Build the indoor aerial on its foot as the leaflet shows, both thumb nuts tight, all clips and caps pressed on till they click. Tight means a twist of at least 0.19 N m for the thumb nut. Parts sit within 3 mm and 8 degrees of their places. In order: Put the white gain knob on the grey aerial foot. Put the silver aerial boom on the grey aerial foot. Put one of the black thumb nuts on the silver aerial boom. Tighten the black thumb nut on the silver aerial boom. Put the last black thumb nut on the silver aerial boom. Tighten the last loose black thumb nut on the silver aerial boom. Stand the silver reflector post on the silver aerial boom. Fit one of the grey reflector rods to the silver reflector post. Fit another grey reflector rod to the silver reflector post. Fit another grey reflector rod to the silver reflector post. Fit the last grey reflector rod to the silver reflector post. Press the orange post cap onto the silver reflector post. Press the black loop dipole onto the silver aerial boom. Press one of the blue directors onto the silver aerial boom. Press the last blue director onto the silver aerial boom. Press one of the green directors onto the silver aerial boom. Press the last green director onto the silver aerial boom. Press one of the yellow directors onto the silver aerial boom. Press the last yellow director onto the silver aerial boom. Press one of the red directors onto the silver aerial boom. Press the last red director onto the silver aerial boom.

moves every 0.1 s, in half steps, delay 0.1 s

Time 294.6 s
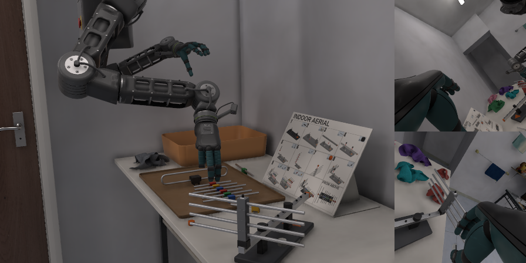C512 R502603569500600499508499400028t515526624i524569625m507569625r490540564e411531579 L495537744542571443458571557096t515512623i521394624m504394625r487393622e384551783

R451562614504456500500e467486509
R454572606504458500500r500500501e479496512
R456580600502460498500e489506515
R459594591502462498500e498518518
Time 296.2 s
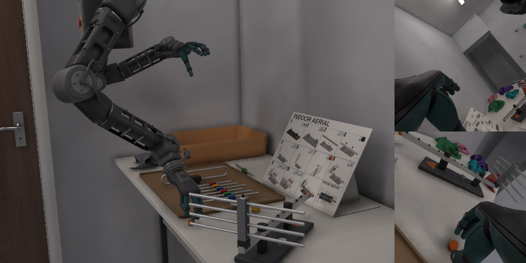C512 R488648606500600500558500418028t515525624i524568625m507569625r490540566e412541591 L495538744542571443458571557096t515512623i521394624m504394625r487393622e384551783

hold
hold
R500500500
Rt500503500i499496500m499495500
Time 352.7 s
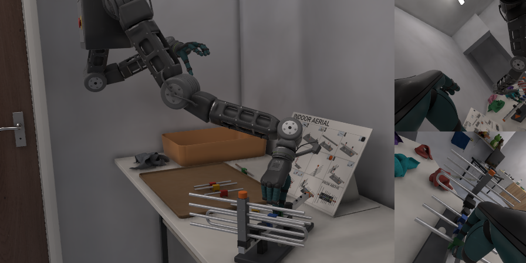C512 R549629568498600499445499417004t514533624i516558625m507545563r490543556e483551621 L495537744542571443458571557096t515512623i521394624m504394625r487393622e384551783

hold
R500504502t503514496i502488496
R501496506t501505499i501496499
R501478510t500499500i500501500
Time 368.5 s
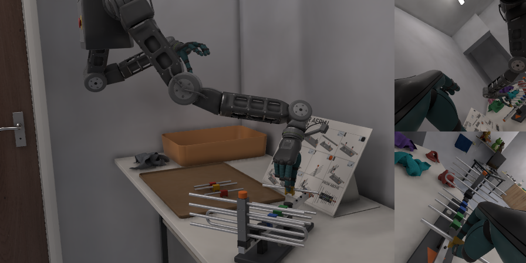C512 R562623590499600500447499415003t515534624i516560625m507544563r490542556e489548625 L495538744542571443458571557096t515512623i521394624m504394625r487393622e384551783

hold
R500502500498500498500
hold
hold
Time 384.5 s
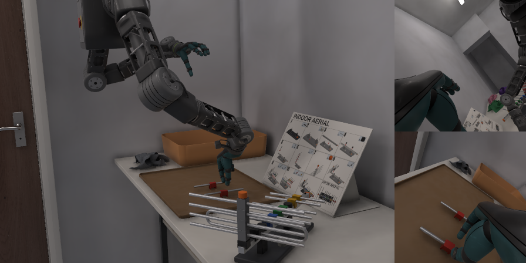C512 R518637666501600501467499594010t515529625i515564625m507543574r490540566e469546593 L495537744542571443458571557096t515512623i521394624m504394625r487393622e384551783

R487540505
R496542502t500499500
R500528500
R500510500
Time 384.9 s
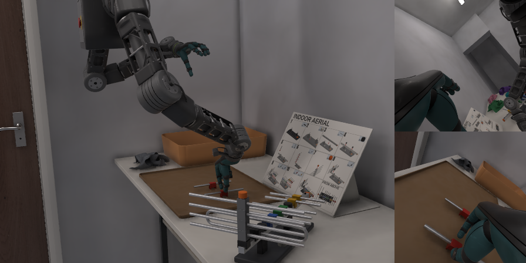C512 R517644667501600501466499594012t515528625i515566625m507544574r490540566e469549597 L495538744542571443458571557096t515512623i521394624m504394625r487393622e384551783

hold
hold
Rt500506500i500496500
hold
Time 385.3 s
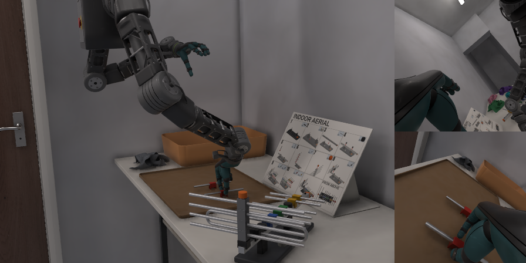C512 R517644667501600501466499594008t515531625i515564625m507543574r490540566e469549597 L495538744542571443458571557096t515512623i521394624m504394625r487393622e384551783

Rt500506500i500495500
Rt500505500i500495500
R500496500t500502499i500499499
R500480500t501509497i502492497m500500498r500500499
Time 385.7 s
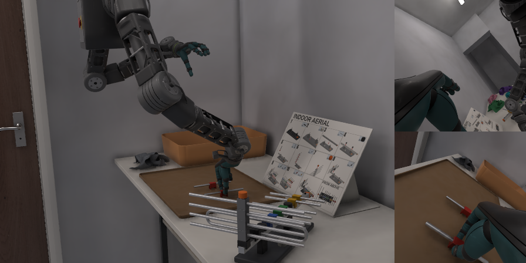C512 R517644667501600501467499594004t515533625i515562625m507544574r490540565e469549597 L495538744542571443458571557096t515512623i521394624m504394625r487393622e384551783

R504462496500502500500t502516494i503485494m500500497r500500497
R520442480500510500500t502520492i503481493m500500497
R538432459500520500500t502519493m500500497r500500497
R561434433500528500500m500500497r500500497
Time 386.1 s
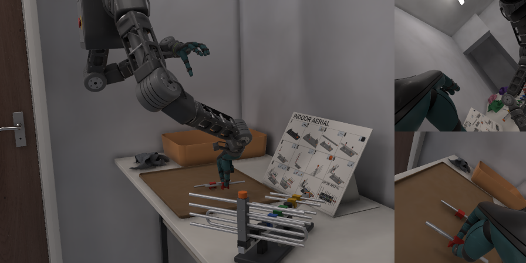C512 R521633662501600501473499596002t515536624i516561625m507544571r490540562e468544589 L495537744542571443458571557096t515512623i521394624m504394625r487393622e384551783

R576442415502536500500m500500497
R585450406502540500500m500500497r500500497
R587458404502540500500
R590466402502540500500m500500497r500501497
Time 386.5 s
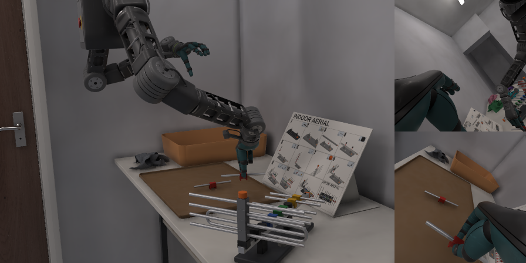C512 R537622644501600502501498600002t515535624i516561625m507544567r490540559e468537580 L495538744542571443458571557096t515512623i521394624m504394625r487393622e384551783

R592472400502540500500e516476481
R594478398500540500500m500500497
R594484398500540498500r500501499
R592496400500542498500
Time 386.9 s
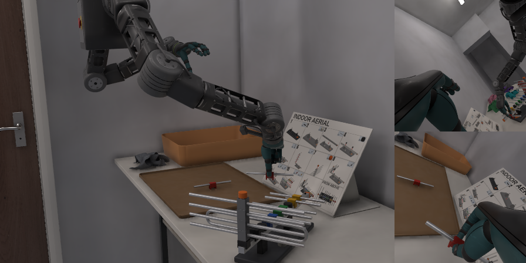C512 R557617622502600503530497595002t515535624i516561625m507544564r490541557e472534578 L495537744542571443458571557096t515512623i521394624m504394625r487393622e384551783

R585510404500542500500m499501499r499502499
R570526422500534500500
R547536448500522500500
R522528476500512500500
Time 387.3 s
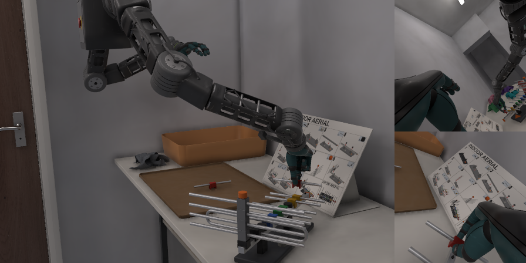C512 R571621606502600504552496585003t515535624i516561625m506545563r489543556e481536585 L495537744542571443458571557096t515512623i521394624m504394625r487393622e384551783

R507512493
hold
hold
R498510500496500496500
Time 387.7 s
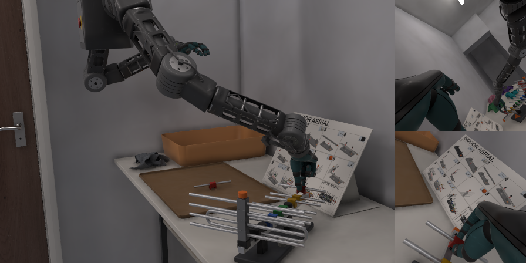C512 R572623605502600504554496584003t515535624i516561625m506545563r489543556e482536587 L495538744542571443458571557096t515512623i521394624m504394625r487393622e384551783

R496520500495500493500
R496520502
R500514502
R502510500
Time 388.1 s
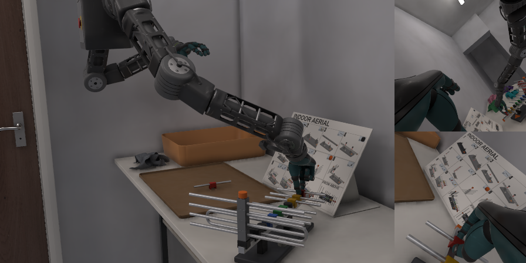C512 R572626605505600502553496584003t515535624i516561625m506545563r489543556e481537588 L495538744542571443458571557096t515512623i521394624m504394625r487393622e384551783

R500512500
R500512500
R500512500
hold
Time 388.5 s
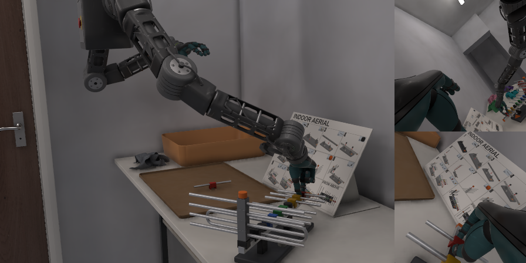C512 R572628605505600502553496584003t516535624i516560625m506545563r489543556e482538589 L495537744542571443458571557096t515512623i521394624m504394625r487393622e384551783

R498510500
hold
hold
R498504502t500509497i501491497
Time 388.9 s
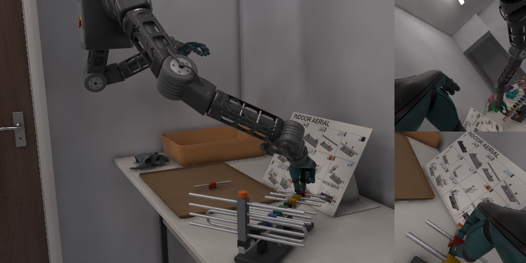C512 R572628605505600502553496584003t516535624i516560625m506545563r489543556e482538589 L495538744542571443458571557096t515512623i521394624m504394625r487393622e384551783

R498496504t500501500i500499500
R495480508500500500500t500498500i500502500
R486464517500496500500i500502500
R465462547500484500500i500502500
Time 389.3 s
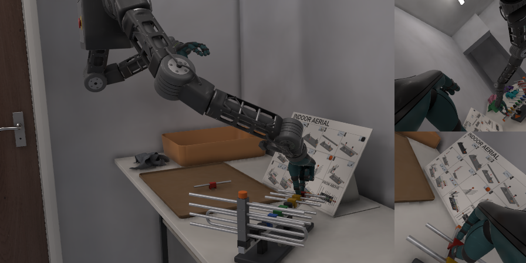C512 R571624607505600501553496585006t515533624i516562625m506545563r489543556e479537585 L495537744542571443458571557096t515512623i521394624m504394625r487393622e384551783

R440472579500474502500t500498500i499501500m500500502r500499502e464484460
R424482601500466502500t500497500m500500504r500499505
R417488609500464502500i500501500m500500505r500499505
R417494613500466502500m500497505r500499505
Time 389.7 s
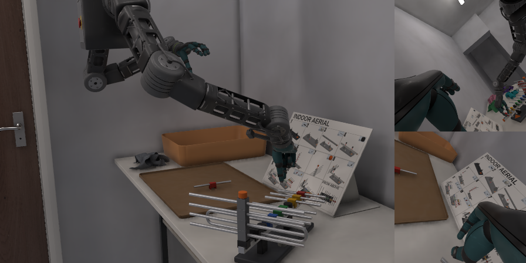C512 R557619625504600501533498595009t515530624i515564625m506545567r489542560e471535579 L495537744542571443458571557096t515512623i521394624m504394625r487393622e384551783

R417498615500466502500m500498505r501499505
R417502613500466502500m500499504r501499504
R415506613500466502500r500499503
R417508613502466502500m500500502
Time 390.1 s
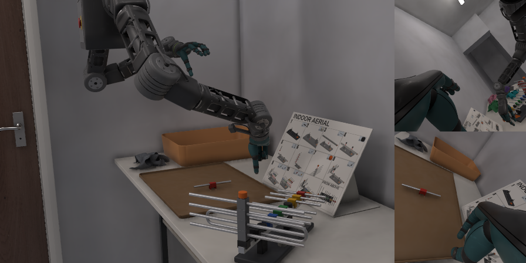C512 R539620649503600501509499600008t515530624i516564625m506542572r490541565e469537580 L495538744542571443458571557096t515512623i521394624m504394625r487393622e384551783

R419512613502466502500m500501502
R419518611500466502500
R419524611500466502500
R420534607500466502500m500501501
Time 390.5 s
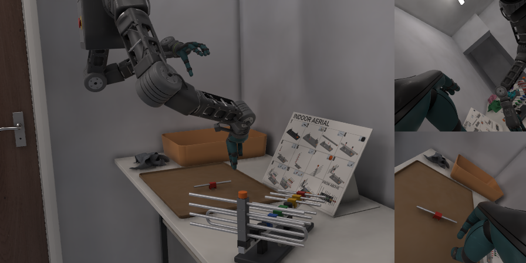C512 R522623673502600501484499599009t515530624i516564625m506543574r490540566e469544589 L495538744542571443458571557096t515512623i521394624m504394625r487393622e384551783

R426546600500468502500
R443556575500476502500
R465554549500484502500
R484536521500492500500
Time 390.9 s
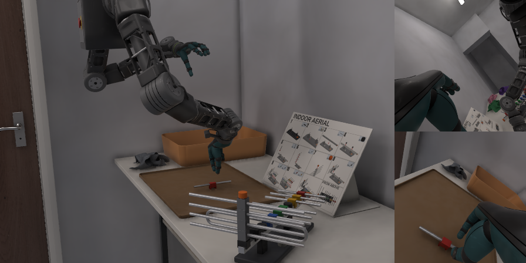C512 R509634689500600501466499594009t515530624i516564625m506544574r490540566e470551602 L495537744542571443458571557096t515512623i521394624m504394625r487393622e384551783

hold
hold
hold
R494512501t500498500i500502500
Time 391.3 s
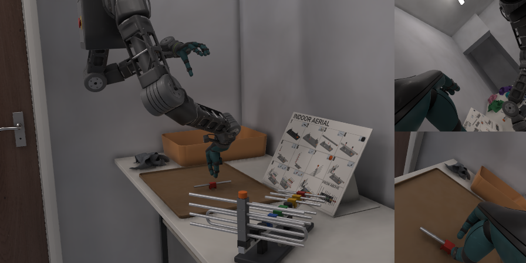C512 R509636690500600501465499594009t515530624i516564625m506544574r490540566e470551603 L495537744542571443458571557096t515512623i521394624m504394625r487393622e384551783

R490528503
R490540503
R496542502
R500528502
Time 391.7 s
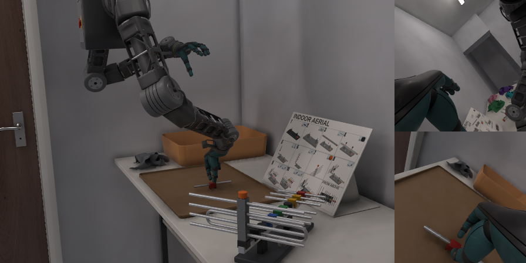C512 R507643691500600501465499594012t515528624i516566625m506544574r490540566e469553607 L495538744542571443458571557096t515512623i521394624m504394625r487393622e384551783

R500510500
hold
hold
Rt500505500i500497500
hold
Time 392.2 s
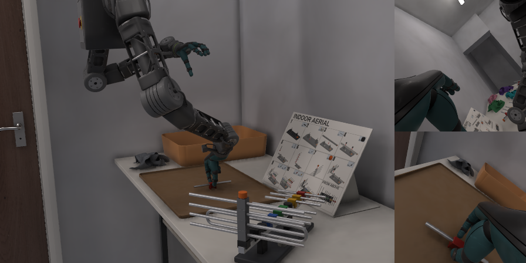C512 R507644691500600501465499594011t515529624i516565625m506544574r490540566e469553607 L495538744542571443458571557096t515512623i521394624m504394625r487393622e384551783

Ri500497500
Rt500503500i500497500
Rt500503500i500497500
Rt500501500i500496500
Rt500504499i500496499
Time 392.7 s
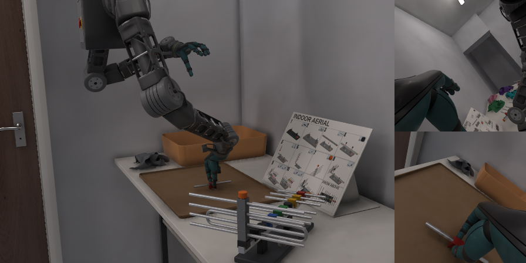C512 R507644691500600501465499594005t515533624i516562625m506544574r490540566e469553607 L495538744542571443458571557096t515512623i521394624m504394625r487393622e384551783

Rt501511496i502490496m500500497r500500498
Rt502519493i503483493r500500497
Ri503483493m500500497
R500496500m500500497r500500497
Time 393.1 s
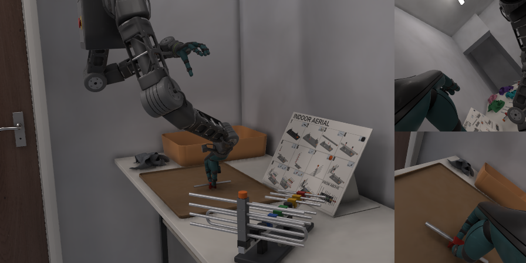C512 R507644691500600501465499594002t516535624i516560625m506544571r490540563e469553607 L495538744542571443458571557096t515512623i521394624m504394625r487393622e384551783

R500480500m500500497r500500497
R504458496498502500500m500500497
R525442474500510500500m500500497r500501497
R547436448500518500500
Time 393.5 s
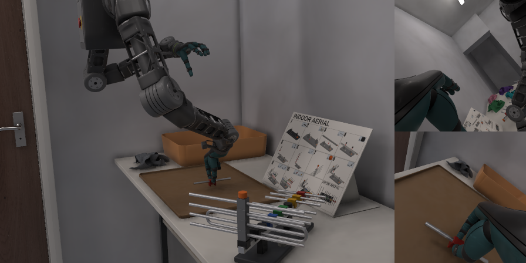C512 R508638690501600500466500594003t516535624i516560625m506544568r490540560e470551602 L495537744542571443458571557096t515512623i521394624m504394625r487393622e384551783

R568438422500526500500m500500497r500501497
R583446409502532500500
R592456400502534500500m500500497r500501498
R594462396502534500500
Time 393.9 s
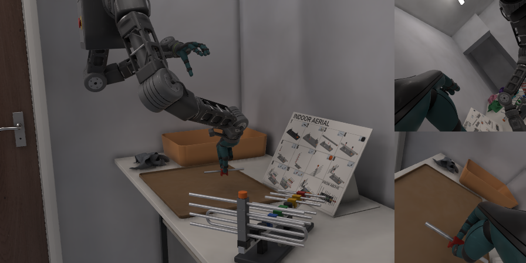C512 R523626673501600501486499599003t516535624i516560625m507544565r490542557e470544589 L495537744542571443458571557096t515512623i521394624m504394625r487393622e384551783

R592468394502534500500
R594474394500536500500
R596478395500536500500
R596482395502534500500
